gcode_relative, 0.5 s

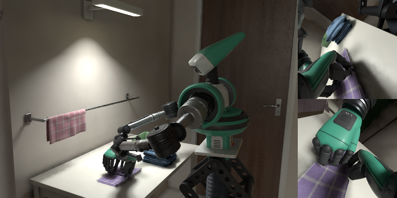R 457 227 835, 1 3 -100, 6 100 3, 0, tips 16 48 120, 17 61 125, 4 57 125, -13 53 122, -27 55 109. L 378 230 837, 23 -6 -97, 6 100 -5, 0, tips 14 -39 125, 22 -51 125, 7 -53 127, -13 -48 122, -28 -49 109. Base. Camera -242 1321 1414, 42 -90 -15, -91 -42 1

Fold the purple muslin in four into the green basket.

T1 G91 G1 X0.1 Y-0.2 Z14.5 A0.0 B0.0 C0.0 S0.2
T1 M100 (index) 0.5 -1.0 0.0
T1 M100 (middle) -0.3 -1.2 0.5
T1 M100 (little) 0.1 -1.6 0.0
T2 G91 G1 X-0.1 Y-0.1 Z14.7
T2 M100 (index) 0.3 0.9 -0.1
